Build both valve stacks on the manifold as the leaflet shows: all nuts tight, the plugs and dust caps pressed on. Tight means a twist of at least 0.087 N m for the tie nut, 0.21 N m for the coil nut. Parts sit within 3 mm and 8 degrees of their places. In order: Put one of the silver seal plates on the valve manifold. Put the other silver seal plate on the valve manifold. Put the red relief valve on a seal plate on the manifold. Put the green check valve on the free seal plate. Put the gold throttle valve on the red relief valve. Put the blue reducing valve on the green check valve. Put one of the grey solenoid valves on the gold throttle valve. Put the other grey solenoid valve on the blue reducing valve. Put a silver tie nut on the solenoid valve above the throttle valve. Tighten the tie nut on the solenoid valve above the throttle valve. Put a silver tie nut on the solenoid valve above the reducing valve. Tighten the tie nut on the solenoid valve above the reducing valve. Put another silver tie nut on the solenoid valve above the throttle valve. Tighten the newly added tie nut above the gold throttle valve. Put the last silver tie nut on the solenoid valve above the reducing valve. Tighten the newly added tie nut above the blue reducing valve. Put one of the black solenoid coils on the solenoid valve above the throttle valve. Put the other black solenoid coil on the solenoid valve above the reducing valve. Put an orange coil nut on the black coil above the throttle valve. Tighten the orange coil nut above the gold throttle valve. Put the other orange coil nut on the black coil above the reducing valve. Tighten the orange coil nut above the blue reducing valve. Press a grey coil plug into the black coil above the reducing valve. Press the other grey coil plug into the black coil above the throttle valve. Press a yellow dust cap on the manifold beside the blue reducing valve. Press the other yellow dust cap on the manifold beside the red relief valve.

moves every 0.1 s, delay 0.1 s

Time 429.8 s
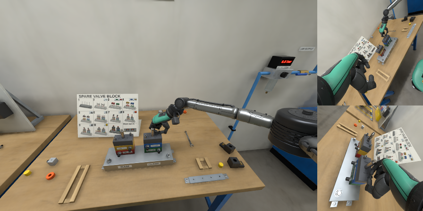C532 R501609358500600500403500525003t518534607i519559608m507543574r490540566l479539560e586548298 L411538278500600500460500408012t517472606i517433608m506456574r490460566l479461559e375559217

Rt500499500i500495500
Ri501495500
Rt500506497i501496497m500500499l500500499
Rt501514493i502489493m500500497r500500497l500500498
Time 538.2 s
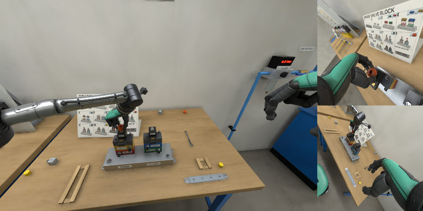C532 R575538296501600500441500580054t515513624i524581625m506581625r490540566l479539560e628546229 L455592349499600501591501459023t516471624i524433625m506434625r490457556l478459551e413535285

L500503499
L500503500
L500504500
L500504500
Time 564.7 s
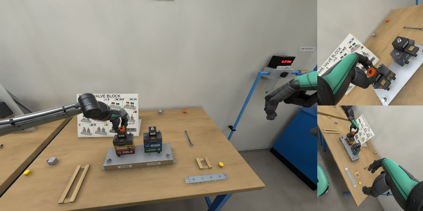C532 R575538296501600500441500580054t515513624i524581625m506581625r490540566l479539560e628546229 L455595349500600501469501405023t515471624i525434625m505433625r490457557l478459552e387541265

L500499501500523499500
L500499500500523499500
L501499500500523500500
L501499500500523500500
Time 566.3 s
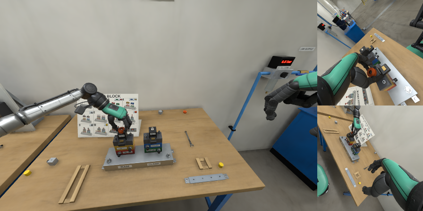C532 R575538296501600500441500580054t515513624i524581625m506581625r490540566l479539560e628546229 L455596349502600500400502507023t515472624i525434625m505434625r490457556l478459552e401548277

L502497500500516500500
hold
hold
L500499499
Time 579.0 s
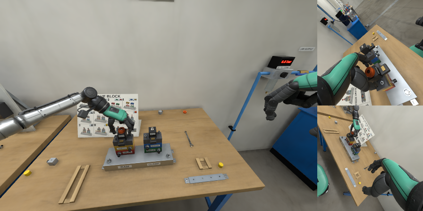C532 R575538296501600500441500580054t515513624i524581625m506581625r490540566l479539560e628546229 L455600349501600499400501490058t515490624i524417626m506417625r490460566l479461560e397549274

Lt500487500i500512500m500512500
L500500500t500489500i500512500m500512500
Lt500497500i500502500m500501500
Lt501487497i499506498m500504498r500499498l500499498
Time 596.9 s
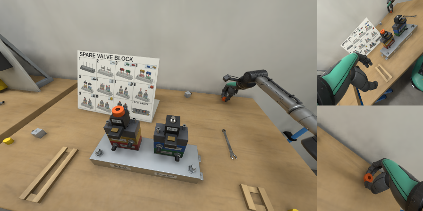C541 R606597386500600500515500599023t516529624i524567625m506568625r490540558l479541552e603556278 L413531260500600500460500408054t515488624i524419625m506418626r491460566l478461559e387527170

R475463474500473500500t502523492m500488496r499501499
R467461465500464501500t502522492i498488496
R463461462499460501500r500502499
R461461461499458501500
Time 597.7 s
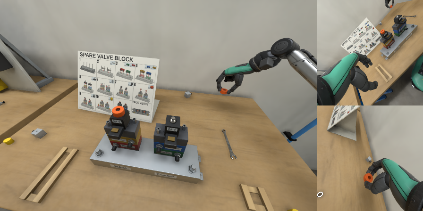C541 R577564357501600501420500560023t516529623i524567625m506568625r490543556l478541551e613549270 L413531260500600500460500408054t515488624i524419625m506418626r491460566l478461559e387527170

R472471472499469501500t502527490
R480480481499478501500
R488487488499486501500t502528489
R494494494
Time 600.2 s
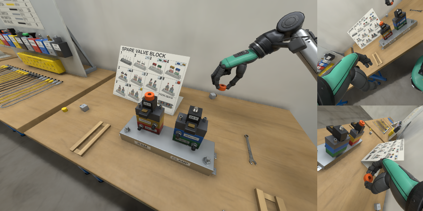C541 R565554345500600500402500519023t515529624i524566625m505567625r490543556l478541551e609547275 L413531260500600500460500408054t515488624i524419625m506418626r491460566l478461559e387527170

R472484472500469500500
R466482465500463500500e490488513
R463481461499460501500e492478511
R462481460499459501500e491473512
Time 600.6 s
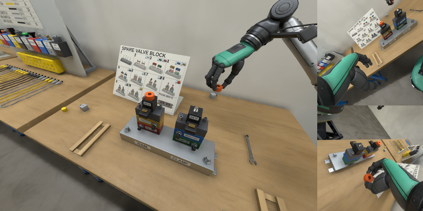C541 R552547331500600501405501470023t515529624i524566625m505567625r490543556l478541551e605543280 L413531260500600500460500408054t515488624i524419625m506418626r491460566l478461559e387527170

R462481461499458501500e487472513
R462484461499458500500e484471514
R463485462499460500500e481472514
R468492467499466500500e480479513
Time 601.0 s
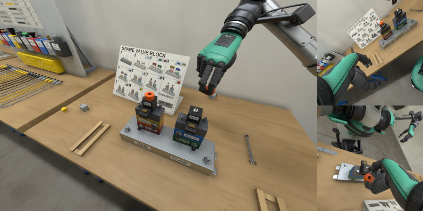C541 R536540315500600501438501422023t515529624i524566625m505567625r490543556l478541551e599531285 L413531260500600500460499408054t515488624i524419625m506418626r491460566l478461559e387527170

R475499474499473500500e484483509
R486508485499484501500e493493504
R495514494499494501500e499501501
R500511500e501505500
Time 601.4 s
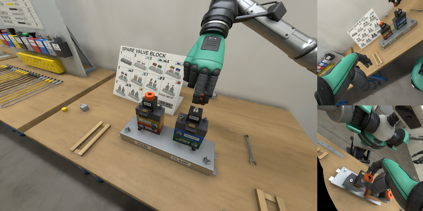C541 R529542308500600500460500408023t515529624i524566625m505567625r490543556l478541551e595528288 L413531260500600500460500408054t515488624i524419625m506418626r491460566l478461559e388527170

hold
hold
hold
hold
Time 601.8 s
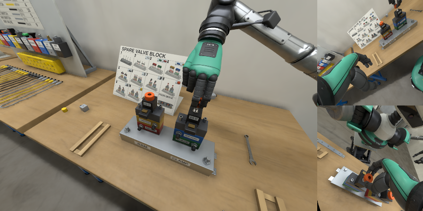C541 R529544309500600500460500408023t515529624i524566625m505567625r490543556l478541551e595529288 L413531260500600500460500408054t515488624i524419625m506418626r491460566l478461559e388527170

hold
R501501500
R501502500
R500504499500499500500
R500504499
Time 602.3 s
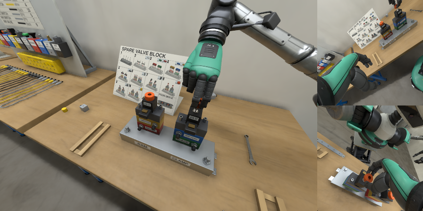C541 R529545309500600500461500408023t515529624i524566625m505567625r490543556l478541551e596529287 L413531260500600500460500408054t515488624i524419625m506418626r491460566l478461559e387527170

R500504500500499501500t501526490m501487495
R500504500
R500504500
R501503500
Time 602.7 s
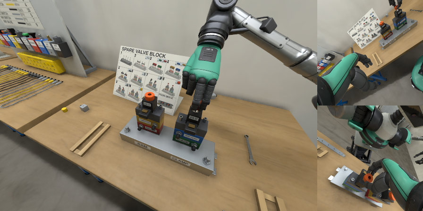C541 R529546309499600500461500408023t514529624i524566625m507568625r490543556l478541551e596530287 L413531260500600500460500408054t515488624i524419625m506418626r491460566l478461559e387527170

R501503500
R500504499
R500504499
R500504500
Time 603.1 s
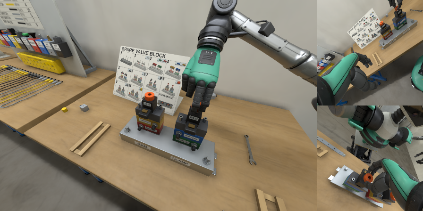C541 R529548309499600500461500408023t514529624i524566625m507568625r490543556l478541551e597531287 L413531260500600500460500408054t515488624i524419625m506418626r491460566l478461559e387527170

R500504500
R500503500
R500500500t504527490i497486496
hold
hold
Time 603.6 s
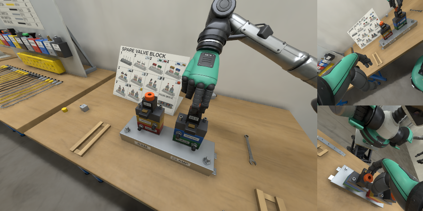C541 R529549309499600500461500408023t514529624i524566625m507568625r490543556l478541551e597531287 L413531260500600500460500408054t515488624i524419625m506418626r491460566l478461559e387527170

hold
hold
hold
R500500500500505500500
R500500499500512500500
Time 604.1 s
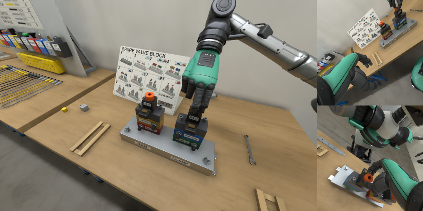C541 R529549309499600500461500408023t515529624i523567625m507568625r490543556l478541551e597531287 L413531260500600500460500408054t515488624i524419625m506418626r491460566l478461559e387527170

R500500499500530500500
R500500498500546500500
R500500498500555500500e538497464
R499500498500556500500
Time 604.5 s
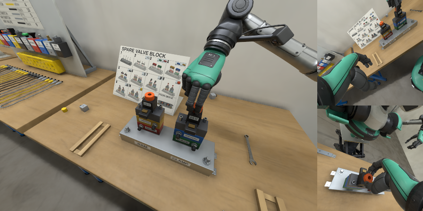C541 R529549308499600501422500437023t515529624i523566625m507568625r490543556l478541551e608531277 L413531260500600500460500408054t515488624i524419625m506418626r491460566l478461559e387527170

R499500497500556500500
R498500497501556500500t504526490i498487496m499488495
R498500498501557500500
R497500498500556500500
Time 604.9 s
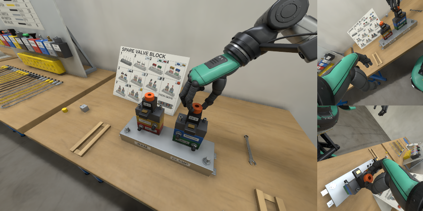C541 R529549308500600501401500513023t514528624i523566625m506567624r490543556l478541551e619530263 L413531260500600500460500408054t515488624i524419625m506418626r491460566l478461559e387527170

R497500498500556500500
R497500499501556500500t504528490i499487496m500487496e498489502
R497501499501556499500
R497500499500557499500
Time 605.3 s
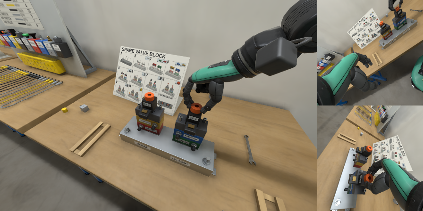C541 R528549308500600501441500581023t514529624i523566625m505568625r490543556l478541551e619526263 L413531260500600500460500408054t515488624i524419625m506418626r491460566l478461559e387527170

R497500500500557499500e468479540
R497500501501553498500t506526491
R497500501501534498500
R498500500t506524491i498488496m501488495
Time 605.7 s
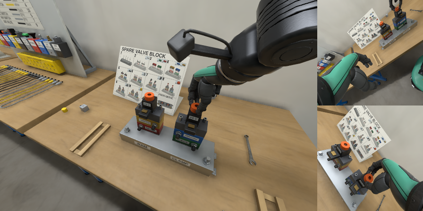C541 R528549308500600501513499599023t513529624i524566625m505568625r490543556l478541551e607520276 L413531260500600500460500408054t515488624i524419625m506418626r491460566l478461559e387527170

hold
R499500500500500499500t506523492i498489497
R498500500t506525491i498488496
Rt506527490i498487496m499487495
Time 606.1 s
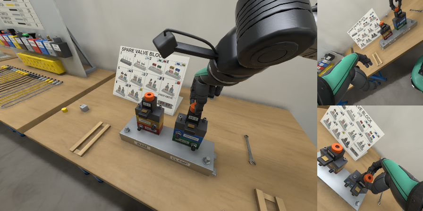C541 R528549308501600501518499598023t514529624i524566625m507568625r490543556l478541551e606519277 L413531260500600500460500408054t515488624i524419625m506418626r491460566l478461559e387527170

Rt505521493i498490497m499490496
R499500500499495500500t502507498i499497499m500496499e503498495
R499500499499487500500t500499500i500501500m501500500
R500500499499470500500t500499500i500501500m501501500
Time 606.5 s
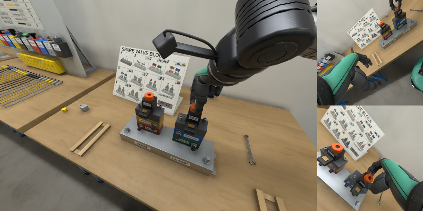C541 R528549308501600500514500599025t514528624i523567625m506568625r490543556l478541551e608519275 L413531260500600500460500408054t515488624i524419625m506418626r491460566l478461559e387527170

R500501498500453500500t500498500i500502500m501502500
R501500498500445500500t500498500i500502500m500502500
R502499498500443501500t500493500i500506500m500505500r500499501l500499501
R502499500500443501500t500491500i500507500m500509500r500497503l500499504
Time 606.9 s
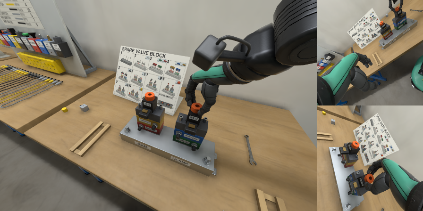C541 R528549307502600500451500587030t514525624i523569625m507572625r490543556l478541551e619527262 L413531260500600500460500408054t515488624i524419625m506418626r491460566l478461559e387527170

R502500501500443501500t501493500m500507500r500498506l500499503e506506491
R502500501500443501500m500502500l501499506
R502499502500443502500m500498500r500500503
R501500502499443501500r500500502
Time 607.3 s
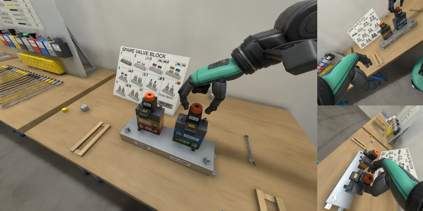C541 R529550308501600501403500524044t515518624i523576625m507578625r490540562l479540557e619530263 L413531260500600500460500408054t515488624i524419625m506418626r491460566l478461559e387527170

R501500502499443501500t500502500i500499500m500498500r500500504l500500502
R500500502499443500500t500504500e471503538
R500500501500443500500t501511499i500495500m500495499r500501500l500500499
R500499501500443500500t500503500i500496500m500495500r500500501l500499500
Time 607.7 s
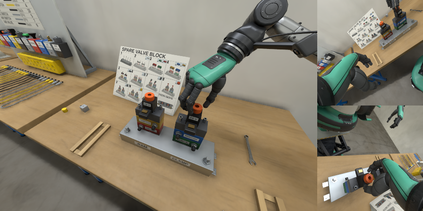C541 R529549308499600501416499446040t515520624i523575625m507576625r491540566l479540559e607531278 L413531260500600500460500408054t515488624i524419625m506418626r491460566l478461559e387527170

R500499501499448500500t500504500i500494500m500493500e461499532
R499499501499470499500t499501501m500494501l500500501
R500500500500498498500i500496500
R501501498500527498500t500502500i500499500
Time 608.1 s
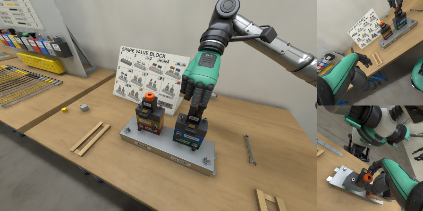C541 R529549309498600500457499410029t515525624i523569625m507569626r491540566l479539559e598532286 L413532260500600500460500408054t515488624i524419625m506418626r491460566l478461559e388527170

R502500498500546499500t500504500i500501500m500500499
R501500498500555500500t501508498i500497499m500495498r499500499e539498464
R500499498500557500500t503522493i499489497m499488495r500500497l500500498
R499499498500557500500t504532487i498483495m499480492r500500497l501500497
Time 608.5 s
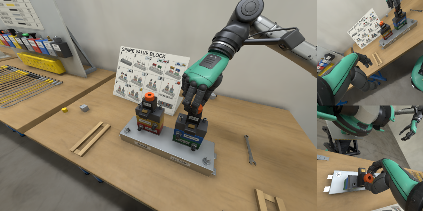C541 R529549308500600501411500454026t514527624i524568625m507569625r490540566l479539559e612531273 L413531260500600500460500408054t515488624i524419625m506418626r491460566l478461559e387527170

R499499498501557500500t505534485i498483494m499479491r500500497
R499499497501556500500t505534485i498484495r500500497l501501497e520493467
R498499498501556500500r500500497
R498499498501557500500t506533486r500500497l500500498
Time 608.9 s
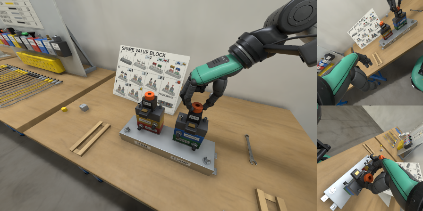C541 R529549308501600501405500532023t513529624i524565624m507567625r490540562l479540556e620529260 L413531260500600500460500408054t515488624i524419625m506418626r491460566l478461559e387527170

R498499498501557500500t506531488i497486496m498482493r500500497l500500498
R497499499500556500500t506528489i497488496m499484494l500500498
R497499499500557499500t506525491i498489497m499484494r500501497l500501498e480481531
R498499500501557499500t506523492m500485494l500501498
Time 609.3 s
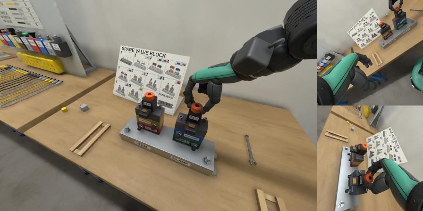C541 R528549308500600500458500591023t513529624i523566625m506568625r490540559l479540553e616524266 L413531260500600500460500408054t515488624i524419625m506418626r491460566l478461559e387527170

R498499500501553498500t504517495i499492498m500489496r500501499
Rt501506499i499497499m500496499r500500501l500500501
R498499499500502499500t499500500i499500500m500501500
R500499498500473500500t500499500i500501500m500501500r500499501e519508480
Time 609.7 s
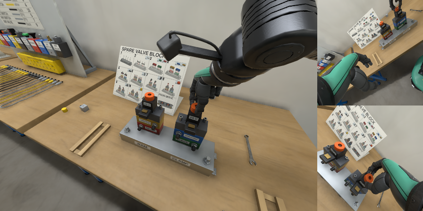C541 R528550308501600500513500599025t513527624i524566625m506568626r491541558l478541552e609520275 L413531260500600500460500408054t515488624i524419625m506418626r491460566l478461559e388527170

R500499497500453500500t500499500i500502500m500502500l500499500
R501499498500445500500t500498500i500502500m500501500
R502500498500443501500t500493500i500506500m500505500r500500501l500499501
R502499500500443502500t501491500i500509500m500508499r500500503l500500503
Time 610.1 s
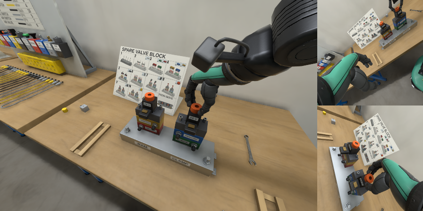C541 R528550308502600500451500587030t513526624i524569625m506572626r491540558l478540553e619527262 L413531260500600500460500408054t515488624i524419625m506418626r491460566l478461559e387527170

R502499501500444502500i500506500r500500504
R502499501500444501500t501496500m500502499r500500502e497503506
R501500501500443501500t501499500r500500502l500500502
R501499502500443501500m500498500r500500502
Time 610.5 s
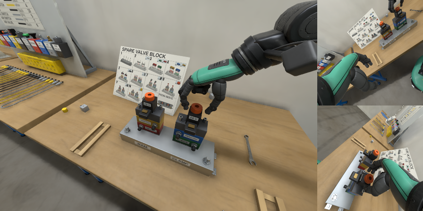C541 R529550308501600501403500524045t514517624i524576625m506578625r491540562l478540556e619530263 L413531260500600500460500408054t515488624i524419625m506418626r491460566l478461559e387527170

R501500502499443501500t501502500i500498500m500498500r499500504l501499504
R501500502499443500500t501504500i500499500m500499500l501499503
R500500501499443500500t501512498i500495499m500496499r500501500l501500500e465501539
R499499501499443500500t500503500i500496500m500496500r500501501l500500501
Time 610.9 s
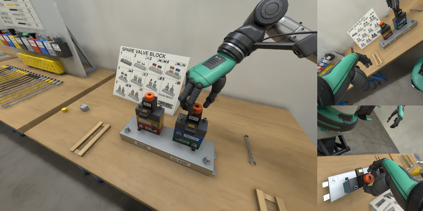C541 R529550308499600501416499446040t515520624i524575625m506576625r490540566l479539559e607531278 L413531260500600500460500408054t515488624i524419625m506418626r491460566l478461559e387527170

R499499501500448499500t500504501i500494501m500493501
R500500501500471499500i500492501m500490501r500500501l500500501
R500500500500498499500i500496500m500496500
R501500498500527499500t500505500e518497486
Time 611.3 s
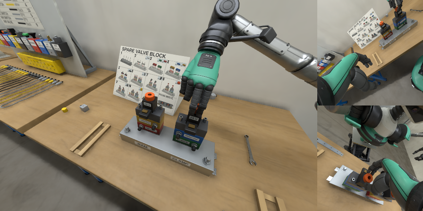C541 R529549309498600500457499410028t515525625i524568626m506568626r490540566l479539560e599532286 L413531260500600500460500408054t515488624i524419625m506418626r491460566l478461559e388527170

R502500498500546499500t500510497i499493498m500495498r500500499l500500499
R502499498500555499500t502522493i498488497m500489496r500500497l500500497
R500499498500557500500t505532487i498482494m499483493l501500497e536498461
R499499498500557500500t506532487m499483493r500500497
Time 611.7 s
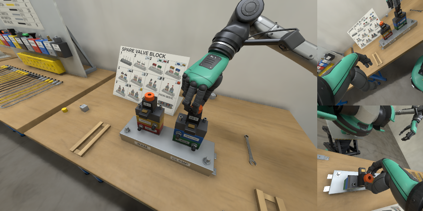C541 R529550308500600501411500454024t514528624i524566625m506567625r490540564l478539558e612531273 L413531260500600500460500408054t515488624i524419625m506418626r491460566l478461559e387527170

R499499498500557500500i497482494m499483493r500500497l501501498
R499499497500557500500t505531488i497484495l501500498
R498499497501557500500t505528489i497485495m500485494r500500497l500500498
R498499498501557500500t505525491i498486496m501486495r500500497l500500498e507492487
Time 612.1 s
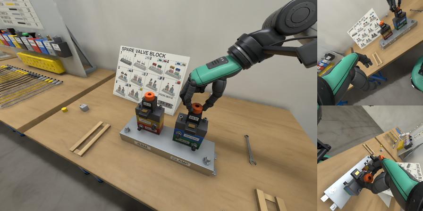C541 R529550308500600501405500533022t514528624i524565625m505566625r490540561l479540555e620530260 L413531260500600500460500408054t515488624i524419625m506418626r491460566l478461559e387527170

R498499498500557500500t505523492i498487496m501488495l500500498
R498499498500557499500t505521493i498488497m501488496r500501497l500501498
R497499499501557499500t504519494i498489497m500489496l500501498e479482531
R497499499501557499500t504518495
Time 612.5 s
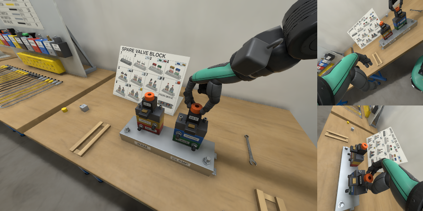C541 R528550308501600500458500591023t514528624i524566626m506567625r490541558l479540553e616525265 L413531260500600500460500408054t515488624i524419625m506418626r491460566l478461559e387527170

R497499500501553499500t504517495i498490497m500490496r499501499l500501499e465476538
R498499500501535499500t504516495l500501499
Rm500490497r499502499
R499499499500503499500t505519494
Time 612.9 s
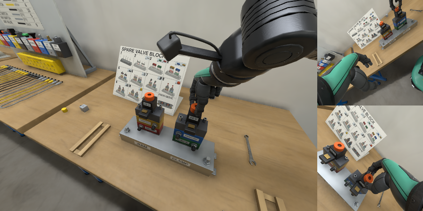C541 R528550308500600500516500599024t514527624i524565625m506567625r490542556l478541551e608519275 L413531260500600500460500408054t515488624i524419625m506418626r491460566l478461559e387527170

Rt506522493i498488497m499488496
Rt505524492i498487496m499487495
R498499499500499500500t504518495i498490497m500491496
R498499499500495500500t501506499i499497499m501497499
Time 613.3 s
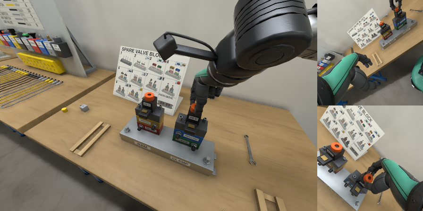C541 R528550308501600500518499598023t515528624i524565626m505566625r490543556l478542551e607518276 L413531260500600500460500408054t515488624i524419625m506418626r491460566l478461559e387527170

R499499499500488500500t500499500i500501500m501501500
R499499498500471500500t500499500i500501500m500502500
R499499497499454501500t500498500i500502500m500502500
R501499497500445501500t500498500i500502500m500502500
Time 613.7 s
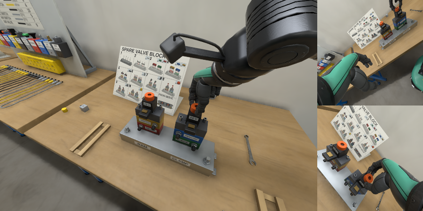C541 R528550308502600500489500599028t515526624i524567626m506570626r490543556l478542551e614523268 L413531260500600500460500408054t515488624i524419625m506418626r491460566l478461559e388527170

R502499498500443501500t500494500i500506500m500504500r500499501l500499501
R502499500500443501500t500492500i500508500m500508500r500499502
R501499501500444502500m501507499r500498506l501498505e506507491
R502500501500444502500m500503500r500499504l501499503
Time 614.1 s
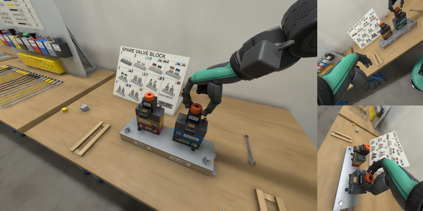C541 R529550308502600501420501560041t515520624i524574626m506576626r490542557l478541552e620529260 L413531260500600500460500408054t515488624i524419625m506418626r491460566l478461559e387527170

R502500501499444501500r501498504l501499506
R501500501499444501500m500498500r500498503
R500500502499443501500t500502500i500498500m500497500r500500505l500499504e476501535
R500500502499443500500t500505500
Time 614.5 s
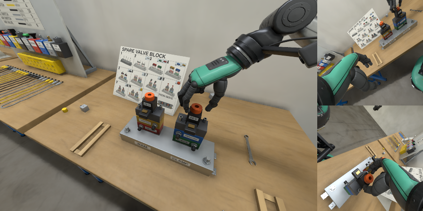C541 R529550308499600501401499484044t515517624i524576626m506577625r490539563l479539558e614531270 L413531260500600500460500408054t515488624i524419625m506418626r491460566l478461559e387527170

R500499501500443500500t501511499i500494499m500496499r500501500l500500499
R500500501500443500500t500504500i500495500m500496500r500500501l501500500
R500500502499448499500t500506499i500495499m500496499r500500499e461499533
R500500501499471499500t501516496i499491498m500490497r500501498l501501499
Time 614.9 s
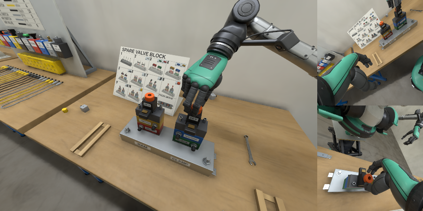C541 R529550309497600501443499418032t516525624i524571625m506572625r490540565l479539559e600532285 L413532260500600500460500408054t515488624i524419625m506418626r491460566l478461559e387527170

R500499500500498499500t500502500i500496500m500496500r500500501l500500501
R501499498500527498500t499496501i500502501m500500501
R501500497500546498500t501510498i499496499m500496499r500500501l500499500
R501500497500555499500t503526491i498489497m500490496r500500497l500500497e538498464
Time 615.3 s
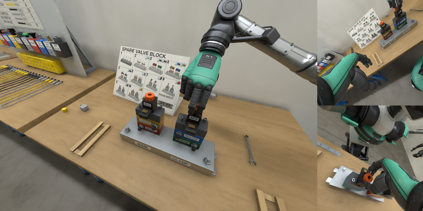C541 R529550309499600500436500423029t515525624i524569625m506569625r490540566l479539560e605531281 L413531260500600500460500408054t515488624i524419625m506418626r491460566l478461559e388527170

R500500498500557500500t504535485i498483494m499484493l501500497
R499499498501557500500t504533486i498485495r500500497l501501497
R499499498501557500500t504533486i498483495m499482493r500500497l501501497
R498499498501556500500
